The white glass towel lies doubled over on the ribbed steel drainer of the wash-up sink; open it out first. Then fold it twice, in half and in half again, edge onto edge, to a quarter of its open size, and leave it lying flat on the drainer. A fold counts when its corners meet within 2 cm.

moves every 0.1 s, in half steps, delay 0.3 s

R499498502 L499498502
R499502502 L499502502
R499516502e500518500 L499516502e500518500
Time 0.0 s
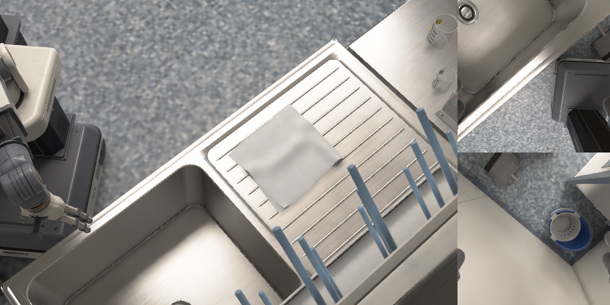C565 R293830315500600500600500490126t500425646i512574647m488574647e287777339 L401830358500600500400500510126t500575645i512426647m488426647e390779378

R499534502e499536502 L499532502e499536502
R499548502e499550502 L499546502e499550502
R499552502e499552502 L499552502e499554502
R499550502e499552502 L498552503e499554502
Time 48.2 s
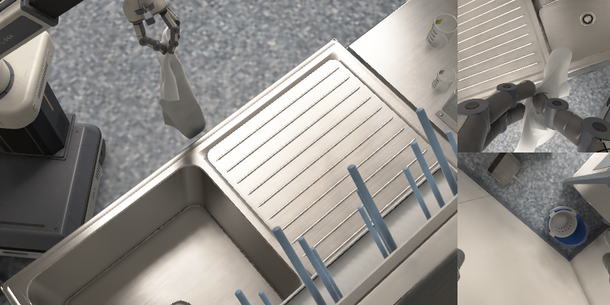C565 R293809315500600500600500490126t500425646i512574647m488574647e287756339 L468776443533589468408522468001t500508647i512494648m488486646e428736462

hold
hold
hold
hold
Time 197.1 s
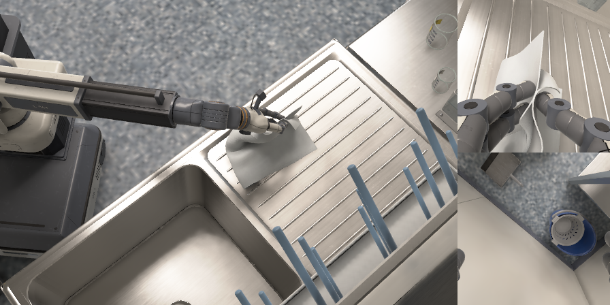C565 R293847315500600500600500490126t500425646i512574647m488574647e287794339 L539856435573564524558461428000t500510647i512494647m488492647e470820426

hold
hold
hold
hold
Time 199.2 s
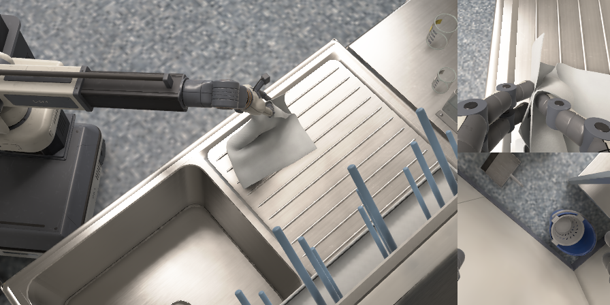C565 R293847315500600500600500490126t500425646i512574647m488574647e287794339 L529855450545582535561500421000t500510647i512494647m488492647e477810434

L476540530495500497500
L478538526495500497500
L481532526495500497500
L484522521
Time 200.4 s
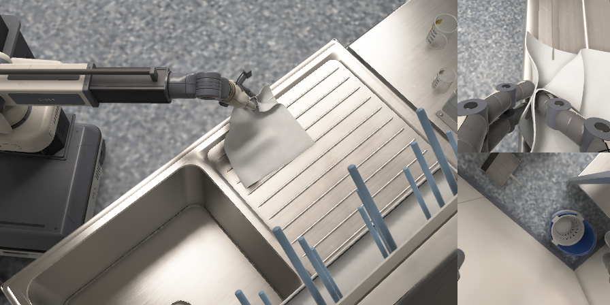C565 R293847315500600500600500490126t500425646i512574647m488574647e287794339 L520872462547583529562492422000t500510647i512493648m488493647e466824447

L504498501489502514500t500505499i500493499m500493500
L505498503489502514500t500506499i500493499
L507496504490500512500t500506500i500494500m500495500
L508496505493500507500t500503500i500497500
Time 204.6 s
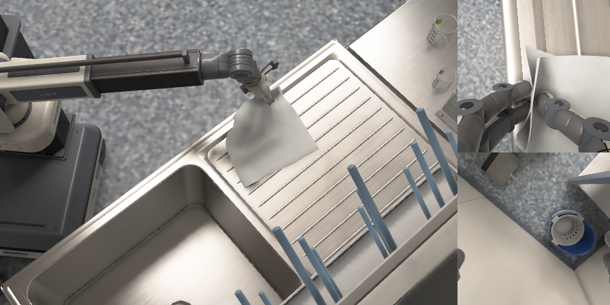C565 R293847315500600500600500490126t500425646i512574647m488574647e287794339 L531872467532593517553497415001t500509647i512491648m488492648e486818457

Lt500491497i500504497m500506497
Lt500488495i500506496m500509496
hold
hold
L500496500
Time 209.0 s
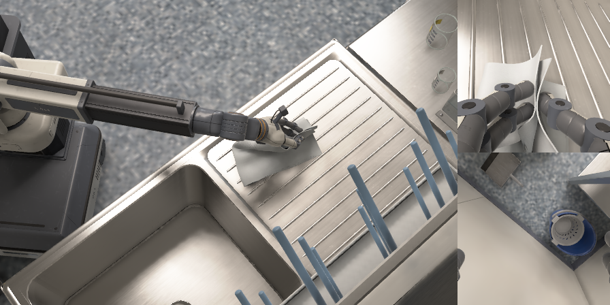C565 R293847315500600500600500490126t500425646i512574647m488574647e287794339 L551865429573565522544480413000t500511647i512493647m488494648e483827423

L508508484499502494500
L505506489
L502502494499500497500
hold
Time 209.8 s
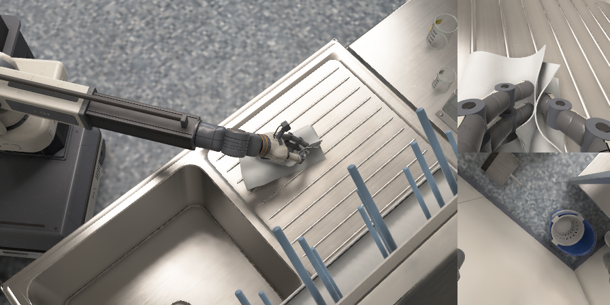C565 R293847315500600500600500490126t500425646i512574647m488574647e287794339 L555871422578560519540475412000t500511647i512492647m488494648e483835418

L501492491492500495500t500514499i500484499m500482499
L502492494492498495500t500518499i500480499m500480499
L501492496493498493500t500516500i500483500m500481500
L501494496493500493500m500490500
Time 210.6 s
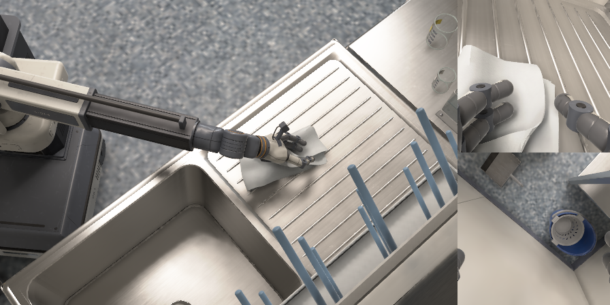C565 R293847315500600500600500490126t500425646i512574647m488574647e287794339 L556870420581556515539467414038t500528645i512473646m488474647e482836418

L504488491493500496500
L503486492492500497500
L501480491494500498500
L499476494497500498500
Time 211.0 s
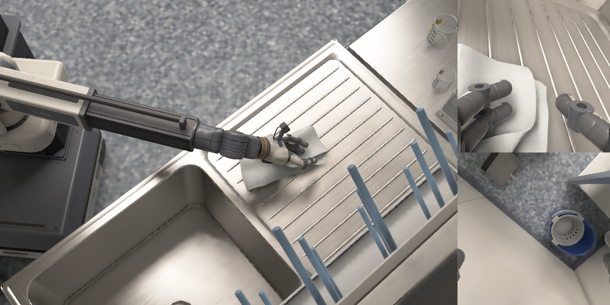C565 R293847315500600500600500490126t500425646i512574647m488574647e287794339 L557869418583554513538461416040t500529645i512472646m488472647e482836417

L495466497497500501500
L489456498498502503500
L480444501497502508500
L471438505498502511500
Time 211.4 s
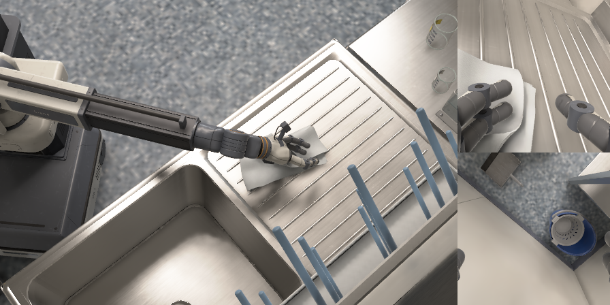C565 R293847315500600500600500490126t500425646i512574647m488574647e287794339 L558865416584554511538458418040t500529645i512472646m488472647e483834417

L456432509499500516500
L442434512500498519500
L429438518501498520500
L422448521500498522500
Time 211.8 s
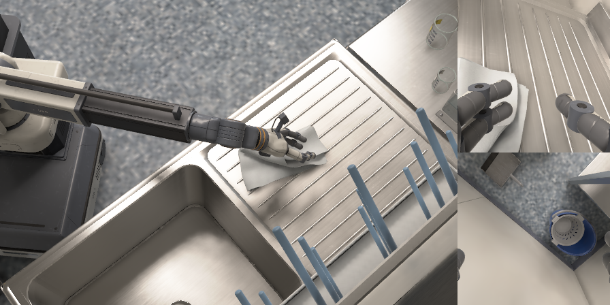C565 R293847315500600500600500490126t500425646i512574647m488574647e287794339 L553855416580559509539459418040t500529645i512472646m488472647e481823418

L427460524499496521500
L437470523499496521500
L454480520499496516500
L469486515498498513500
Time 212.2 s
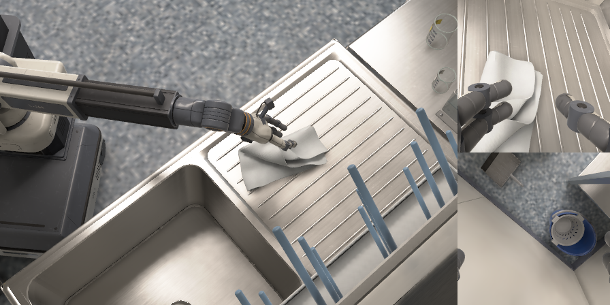C565 R293847315500600500600500490126t500425646i512574647m488574647e287794339 L539843420571570510546465418040t500529645i512472646m488472647e473808420

hold
L495496504
hold
hold
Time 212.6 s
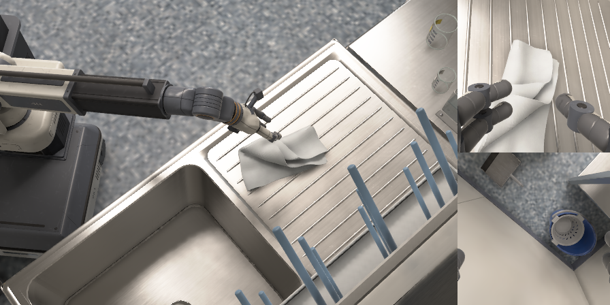C565 R293847315500600500600500490126t500425646i512574647m488574647e287794339 L530840423563577511551470419040t500529645i512472646m488472647e468800423

L496506507499500502500t500503500i500498500m500497500
L494516513494504501500
L491532521488508504500t500502500
L490546527483510504500
L489556531480510506500i500499500
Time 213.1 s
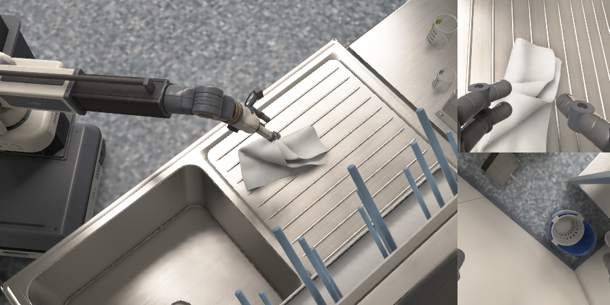C565 R293847315500600500600500490126t500425646i512574647m488574647e287794339 L530842424562578510551470420042t500530645i512471646m488471647e468800424

L489558531480512506500
L491554528481512507500
L493550522484510506500
L495542516487508506500
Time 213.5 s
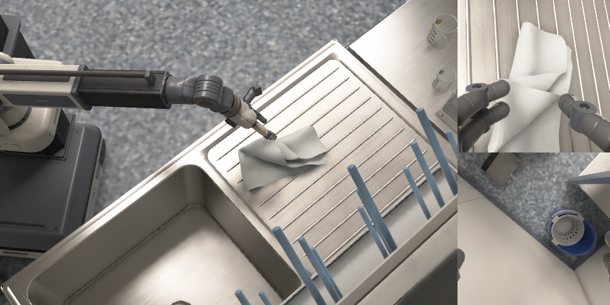C565 R293847315500600500600500490126t500425646i512574647m488574647e287794339 L528852429559580496547462420045t500532645i512470646m488470647e467807434

L495536511488506504500
L497524508491504503500
L498514506493504503500
L498506503
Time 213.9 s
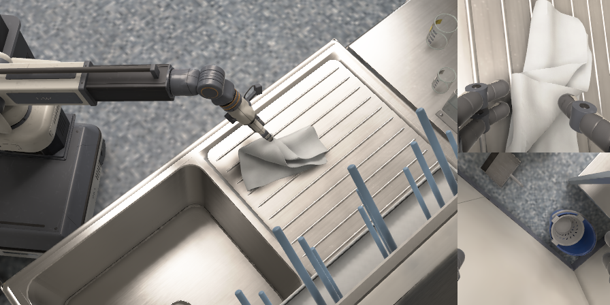C565 R293847315500600500600500490126t500425646i512574647m488574647e287794339 L527862432556582485543456422045t500532645i512470646m488470647e468816444

hold
hold
hold
L500500500499502504500
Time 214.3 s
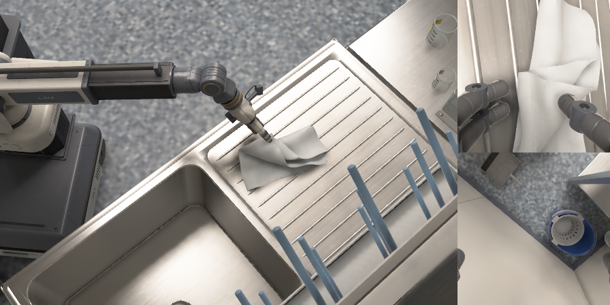C565 R293847315500600500600500490126t500425646i512574647m488574647e287794339 L527866433554582479542453423045t500532645i512470646m488470647e469819448

L501506498496506509500
L502512497495508516500
L504516498492510519500
L505518496493512522500
L506516494492510519500
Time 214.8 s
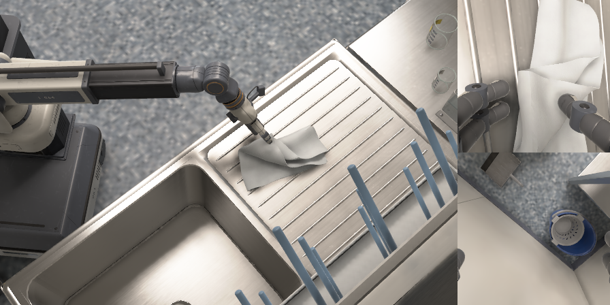C565 R293847315500600500600500490126t500425646i512574647m488574647e287794339 L527867433549584477542453422045t500532645i512470646m488470647e471819449

L507508490495506511500
L506502487
L507498485
L507498485502500501500
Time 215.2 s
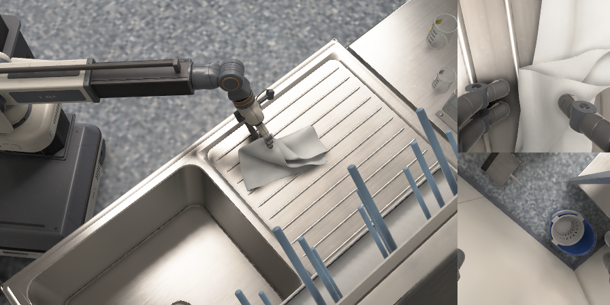C565 R293847315500600500600500490126t500425646i512574647m488574647e287794339 L528872431536588469543455421045t500532645i512470646m488470647e480820451

L506494487504500501500
L505490489507500500500
L503484492512498500500
L502482494515496503500
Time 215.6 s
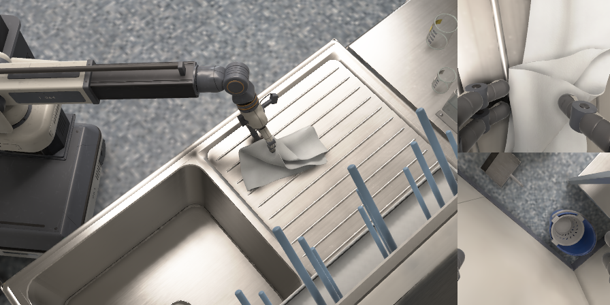C565 R293847315500600500600500490126t500425646i512574647m488574647e287794339 L530872429534589469543456421045t500532645i512470646m488470646e483820449

L501480491519496503500
L502482489521498501500
L503484488519498500500
L503486488516498501500
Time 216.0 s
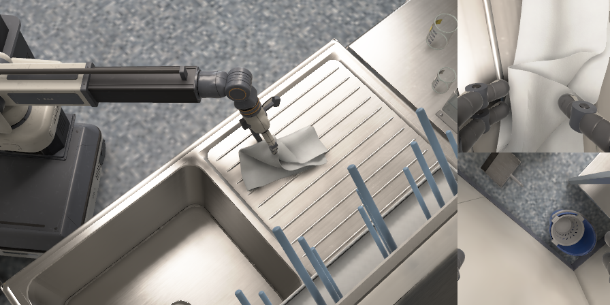C565 R293847315500600500600500490126t500425646i512574647m488574647e287794339 L531870426534592478545464418045t500532645i512470646m488470647e485817444

L503490492512498500500
L501492496
L498494499503500499500
hold
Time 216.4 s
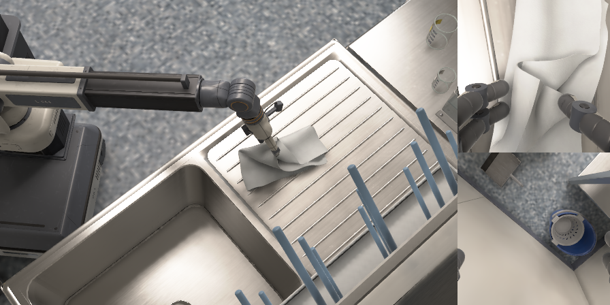C565 R293847315500600500600500490126t500425646i512574647m488574647e287794339 L532867424533594491546476415045t500532645i512470646m488470647e487814435

hold
hold
L497496501501506498500t500495500i500505500m500505500
L493496500504514498500
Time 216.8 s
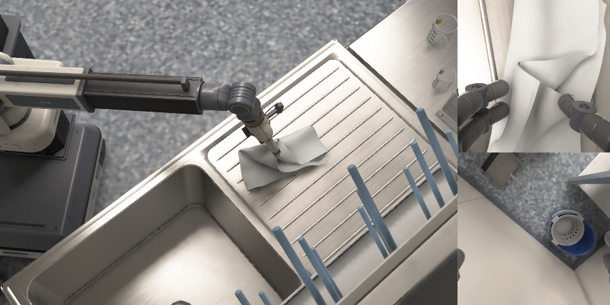C565 R293847315500600500600500490126t500425646i512574647m488574647e287794339 L532867424533594493546477414045t500532645i512470646m488470647e487813433

L493496500505516496500t500495500m500505500
L493496500506516494500t500495500i500504500m500505500
L494496501506516494500t500495500i500504500m500505500
L493496500505518496500t500495500i500504500m500505500
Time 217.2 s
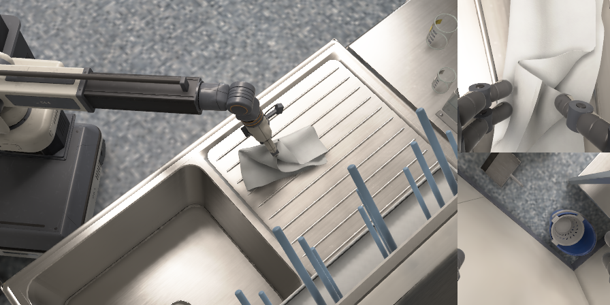C565 R293847315500600500600500490126t500425646i512574647m488574647e287794339 L531867424534594493542478412039t500528645i512473646m488473647e486813433

L493496503503518495500t500495500i500504500m500505500
L493494503503516495500t500495500i500504500m500505500
L495496504504510498500t500495500i500504500m500505500
Lt500495500i500504500m500505500
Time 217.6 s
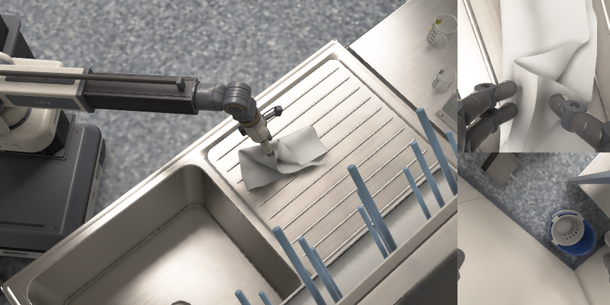C565 R293847315500600500600500490126t500425646i512574647m488574647e287794339 L531867423536593492531480407028t500523645i512477646m488478647e484814433

L498498503503500499500t500495500i500504500m500505500
L498498503t500495500i500504500m500505500
L498498503504500501500t500495500i500504500m500505500
L498498503t500495500i500504500m500505500
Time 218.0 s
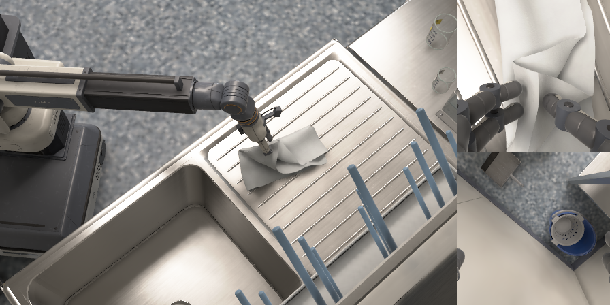C565 R293847315500600500600500490126t500425646i512574647m488574647e287794339 L530866424537593492523482404016t500516645i512482646m488484647e483814434

L498498503502500501500t500495500i500504500m500505500
L497498505502500501500t500495500i500504500m500505500
Lt500495500i500504500m500505500
Lt500495500i500504500m500506500
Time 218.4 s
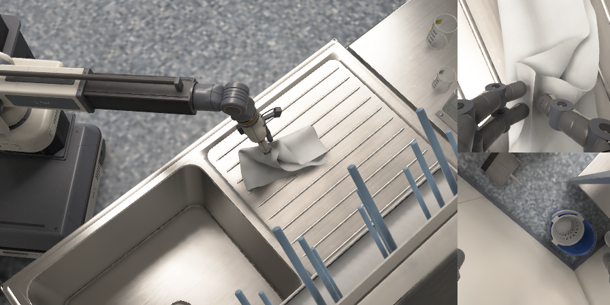C565 R293847315500600500600500490126t500425646i512574647m488574647e287794339 L530867424537593494523485404007t500511645i512486646m488489647e483814433

Lt500494499i500505500m500506499
Lt500494499i500505500m500507499
Lt500498499i500506500
Li500507499m500504498
Li500508499
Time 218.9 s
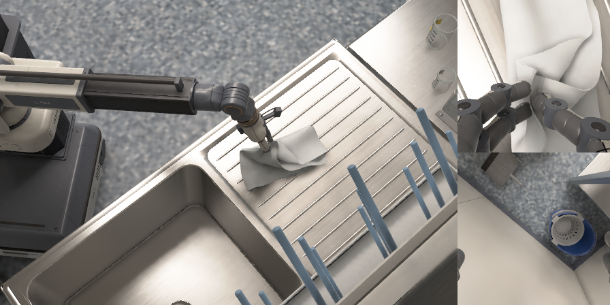C565 R293847315500600500600500490126t500425646i512574647m488574647e287794339 L530867425536593494523485404000t500507647i512490647m488493648e483814433

Li500508499
Lt500492497i500504498m500507498
Lt500489495i500506496m500510496
Lt500488495i500506496
